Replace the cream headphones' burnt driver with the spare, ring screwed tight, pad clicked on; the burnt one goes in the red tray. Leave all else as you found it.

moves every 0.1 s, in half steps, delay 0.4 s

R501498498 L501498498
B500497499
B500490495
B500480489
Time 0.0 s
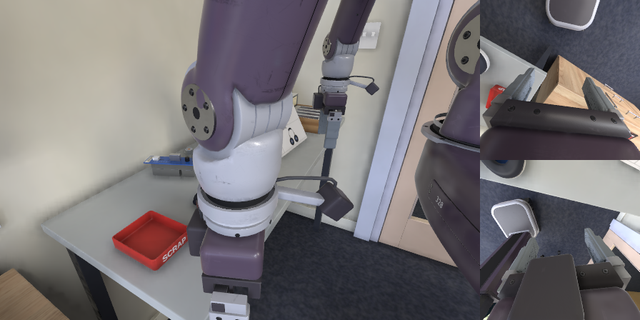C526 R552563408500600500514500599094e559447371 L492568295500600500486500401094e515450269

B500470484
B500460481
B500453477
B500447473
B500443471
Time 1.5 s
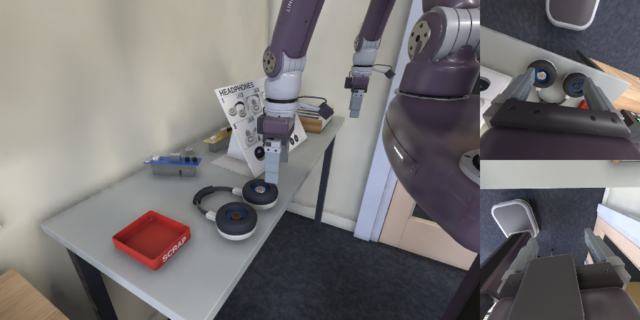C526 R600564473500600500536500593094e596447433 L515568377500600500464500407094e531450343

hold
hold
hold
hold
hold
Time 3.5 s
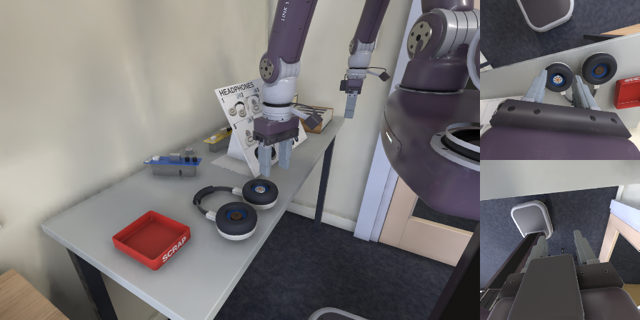C526 R591566468495599489544512589043e598446445 L513572379501600500415501448050e530451356

R420508428485506512500 L465516451500566500500
R422510428485506512500 L469518457500562500500
R419508430485506512500 L476526468499546502500
R417506431485506512500 L485532477499528502500
R417508431485506512500 L493522489499514502500
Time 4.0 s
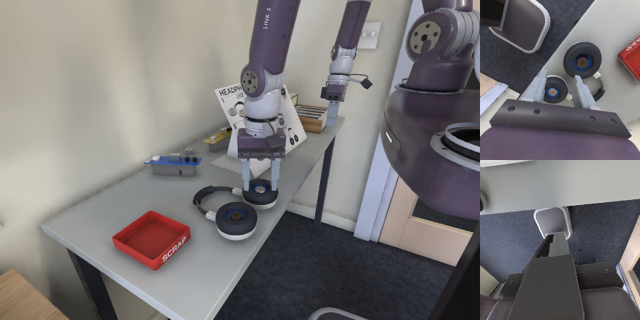C526 R568569449488596476547527584000e585447442 L503576366501600500400501509050e521453350

R419508430485504512500
R422506428485506507500
R421504430485506505500 L503498497
R419502430485506507500
R418502429486506510500
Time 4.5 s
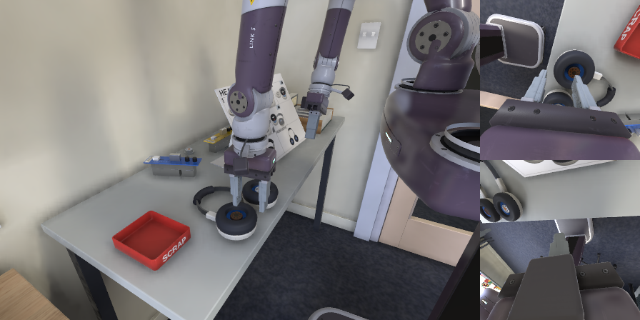C526 R546572430479591464548541577000e571452436 L498582360501600500408501539050e514458347

R418502429488506515500
R417504431487506517500
R416504433487506517500
R416506433487506517500
R423512437488506515500
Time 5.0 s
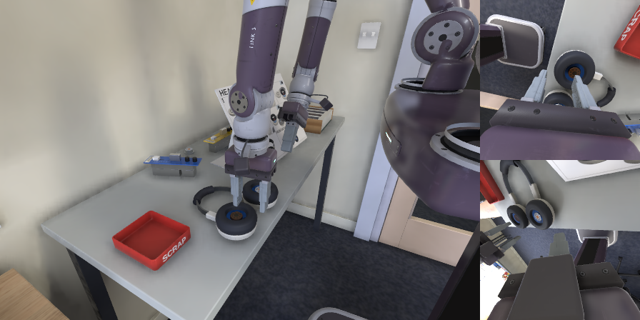C526 R526574413474585455550552570000e558458427 L499582360500600500408500539050e515458347

R432518441486506514500
R453526455487504512500
R470530472490502509500
R486518486
hold
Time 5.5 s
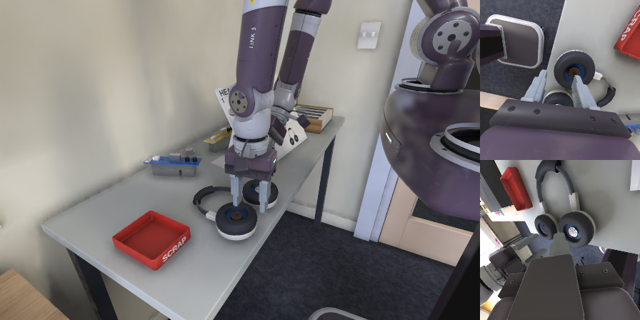C526 R504577394462576447546565561000e548467416 L498582360500600500408500539050e515458347

hold
hold
hold
hold
hold
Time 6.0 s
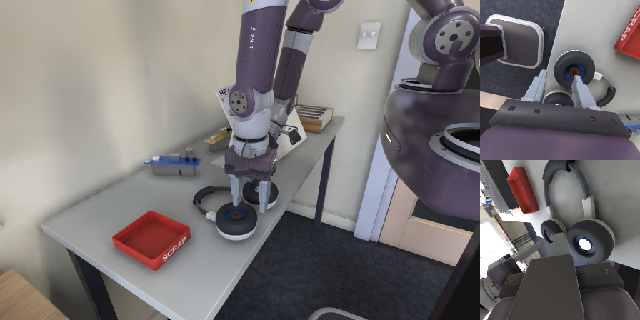C526 R496582387457570443543572555000e543476414 L498582360500600500408500539050e515458347

hold
R504512501e489512507 L501516498
R505526504 L499534497
R503528503 L499536497
R502522501 L498528499
R503510499 L501514498
R503508499
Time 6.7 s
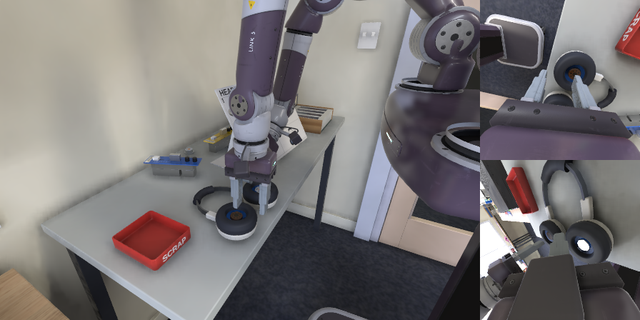C526 R497583387457570443543572555000e542477414 L498583360500600500408500539050e514459348

hold
L500498500500500500460
L500498500500500500460
L500500500500500500460
hold
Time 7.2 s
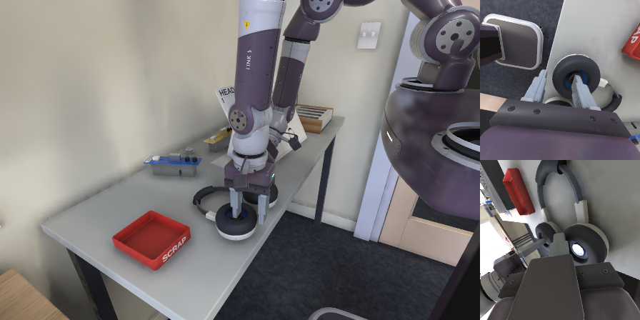C526 R497587388456569443542572555000e541481415 L498590360500600500408500539050e511465349

hold
hold
L503498499500500500471
hold
hold
hold
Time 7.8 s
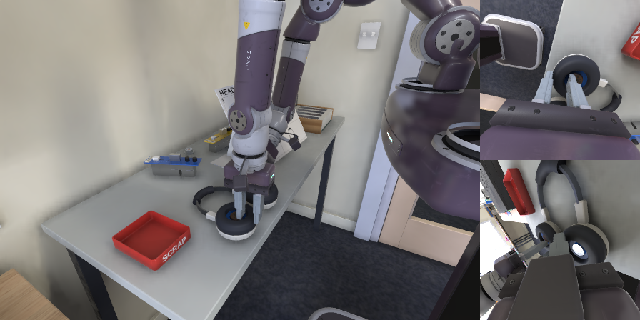C526 R497587388456569442542573555000e541481415 L498590360500600500408500539026e511465349

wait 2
L503488499
L501478498
L498460495
L492452486500504500500
L475466459500518500500
L455488430501530498500
R503508499 L446500416500534500500
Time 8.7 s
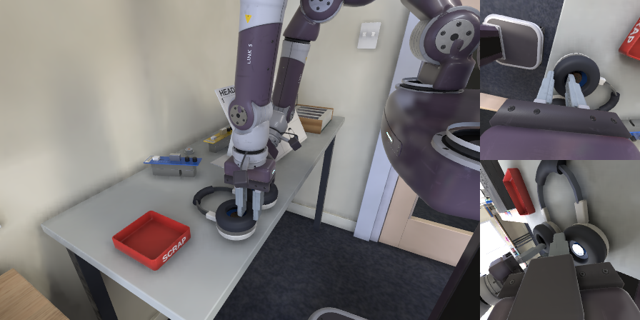C526 R497587388456569442542573555000e541481415 L498587359500600500408500539026e512463349

L447506412499534502500
L456518422497530501500
L466534436497524501500
L480552463499516502500
L492562486499506502500
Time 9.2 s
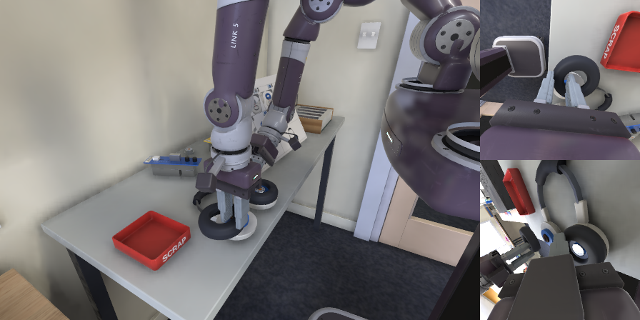C526 R497587388456569442542572555000e541481415 L488581344501600501419500559026e508457336

L499552497
L502536501
L502518501
hold
hold
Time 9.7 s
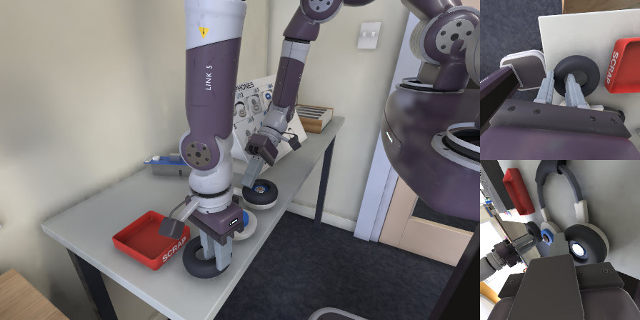C526 R497587388456569442542572555000e541481415 L482593332501600500429501570026e499467327

L502506501500500500520
hold
L500506500
hold
L500486500
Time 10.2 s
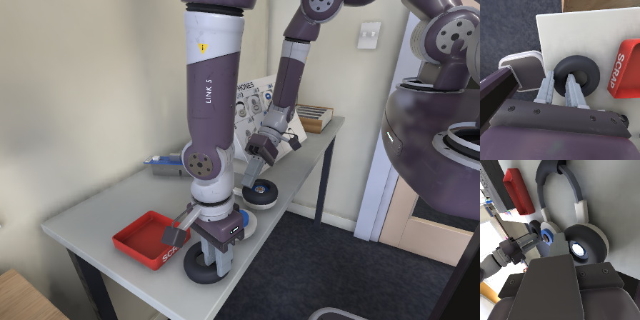C526 R497587388456569442542572555000e541481415 L482596332500600500429500570026e497471328

L501464503
L505450517500512500500
L512444536500532500500
L519456558500552500528
L527482576500568500500
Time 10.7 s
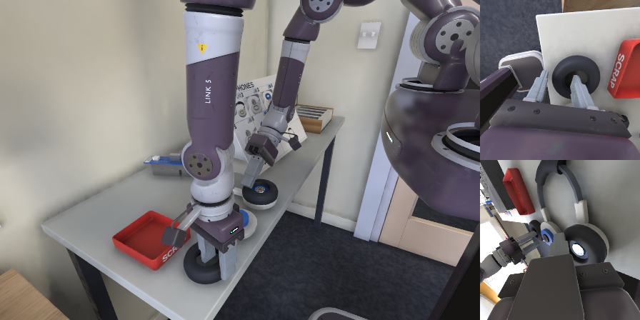C526 R497587388456569442542572555000e541481415 L482595332500600500429500570046e497471328

L530500586501578498500
L527508587501580498500
L523506577501570498500
L519502558501554498500
L514500537502534501500
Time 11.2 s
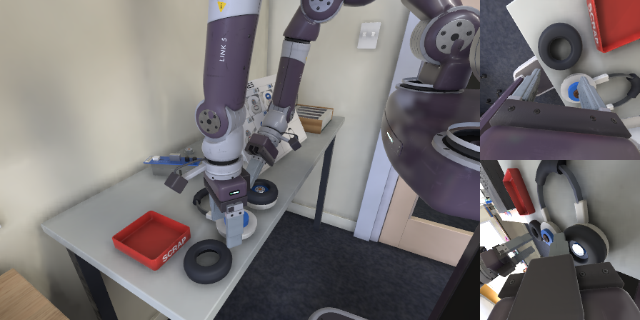C526 R497587388456569442542572555000e541481415 L486585347500600500466500594074e505461336

L506500517
hold
hold
hold
L500516500500512500500
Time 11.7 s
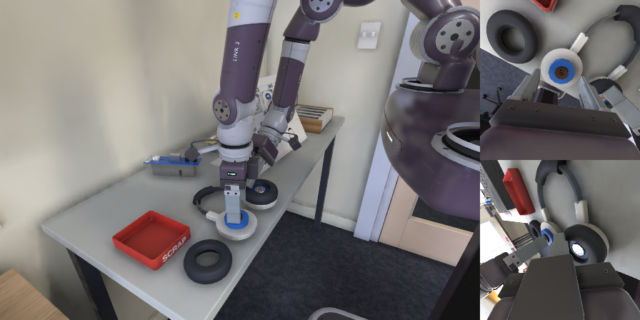C526 R497587388456569442542573555000e541481415 L491586363500600499515501599074e510464348

L498532499500522500500
L498536499500518500500
L500530500
L500516500
L500504500
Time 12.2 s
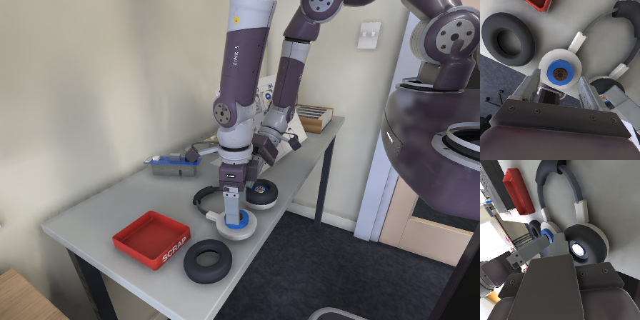C526 R497587388456569442542572555000e541481415 L491589363500600500521500598074e510465349

hold
L502498501500500500460
L500498500500500500460
L500500500500500500460
L501500498500500500490
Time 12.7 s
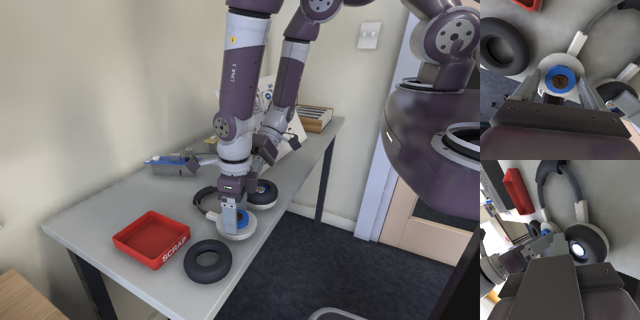C526 R497587388456569442542572555000e541481415 L490594363500600500526500596074e508471350

L501500498500500500490
L500500500500500500490
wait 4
L500500500500452500500
L500500500500404500500
L500500500500388500500
L500500500500386500500
L500500500500386500500
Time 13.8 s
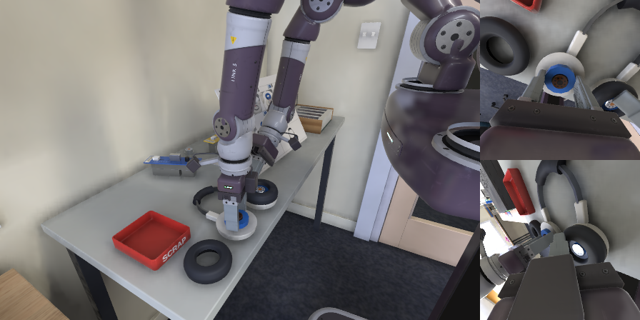C526 R497587388456569442542573555000e541481415 L491594363500600500527500596056e508471350

L500500500500388500500
L500500500500386500500
L500500500500386500500
L500500500500386500500
L500500500498386499500
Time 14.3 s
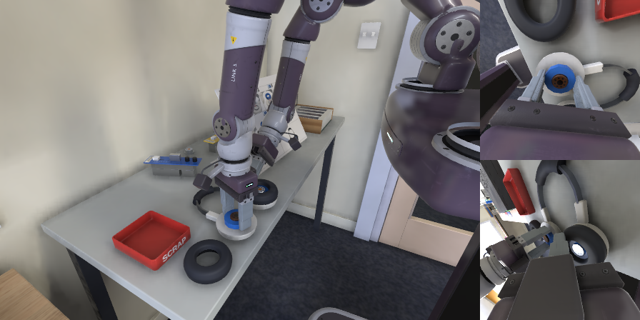C526 R497587388456569442542572555000e541481415 L491594363501600500433500574056e508471350

L499500502498388499500
L499500502500386500500
L499500502500386500500
L500500500500388500500
L500500500500388500500
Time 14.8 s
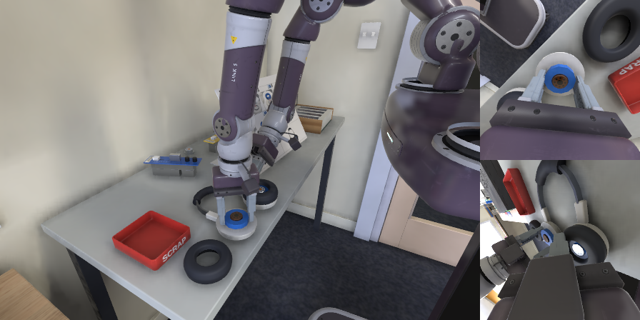C526 R497587388456569442542572555000e541481415 L491594363500600500403500475056e508471350

L499500502500386500500
L499500502500386500500
L499500502500386500500
L499500502498386499500
L499500502498386499500
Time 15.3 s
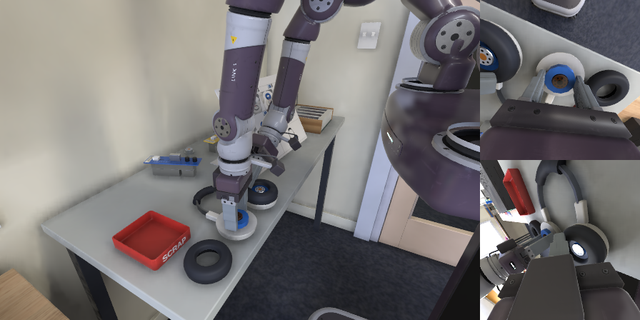C526 R497587388456569443542572555000e541481415 L491594363500600500466500406056e508471350

L500500500498386499500
L500500500498386499500
L500500500498386499500
L500500500500388500500
L500500500500388500500
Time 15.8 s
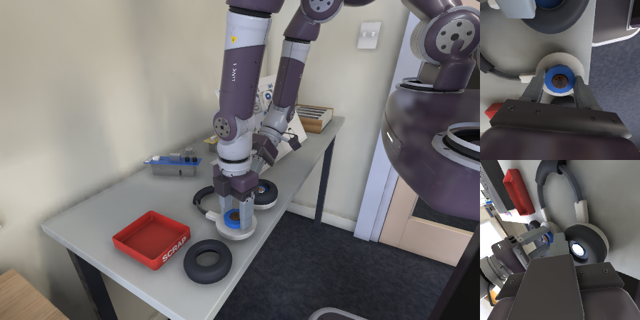C526 R497587388456569443542572555000e541481415 L490594363500600500576500434056e508471350

L502500501500394500500
L502500501501434498500
L502500501501478498500
hold
hold
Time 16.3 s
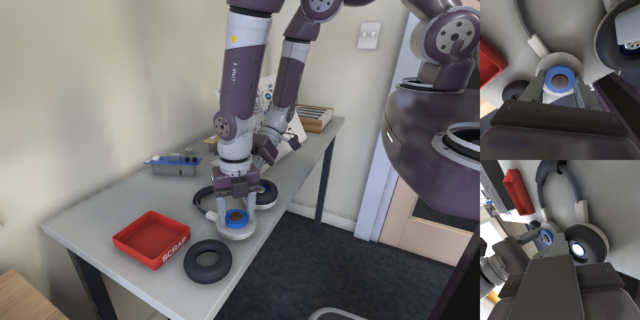C526 R497587388456569443542572554000e541481415 L490594363500600500593500536056e508471350

L502500501500500500515
L502500501500500500510
L502500501501500498500
L501498498
L501498498500526500519
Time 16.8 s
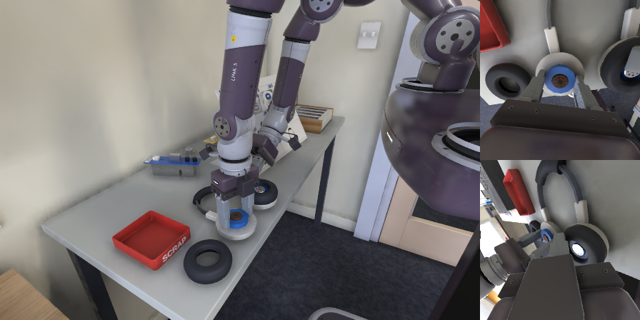C526 R497587388456569443542572554000e541481415 L490594363500600500579500561056e508471350

L501498498500574500500
L502500501500606500500
L500500500500616500500
L500498500500618500500
L500498500500616500500
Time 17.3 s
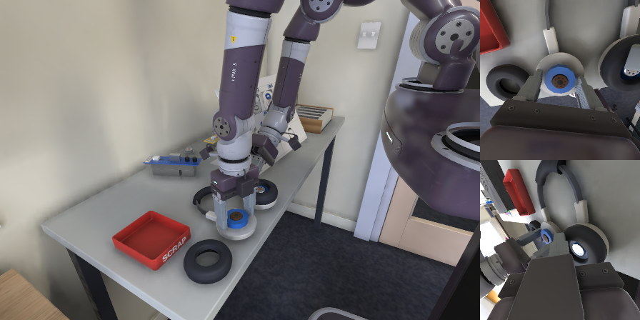C526 R497587388456569443542572554000e541481415 L490594363500600500584500555077e508471350

L501498498501616498500
L501500498501616498500
L502500501500616500500
L502498501500618500500
L500498500500618500500
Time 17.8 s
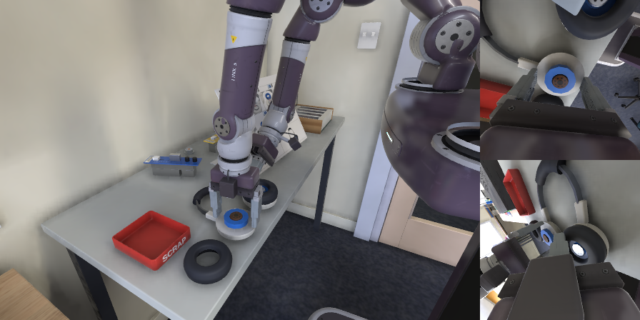C526 R497587388456569443542572554000e541481415 L490594363500600500588500453085e508471350

L501498498500616500500
L503500499500616500500
L501500498500616500500
L501500498500616500500
L500498500500616500500
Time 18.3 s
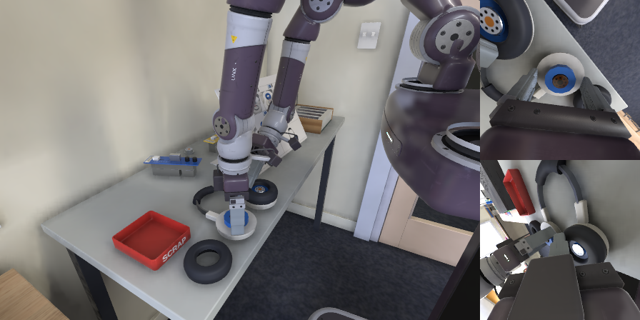C526 R497587388456569443542572554000e541481415 L490594363500600500496500400085e509471350

L500498500500616500500
L500500500500616500500
L501500498500618500500
L501498498500618500500
L500498500500604500500
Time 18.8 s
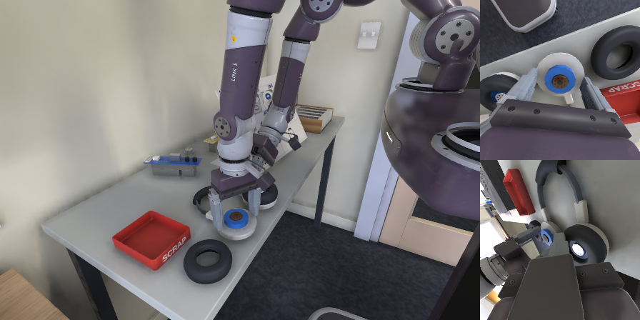C526 R497587388456569443542572554000e541481415 L491594363500600500409500459085e509471350

L502500501500582500500
L503500499500554500460
L503500499500524500460
L500498500500504500460
L500498500500498500490
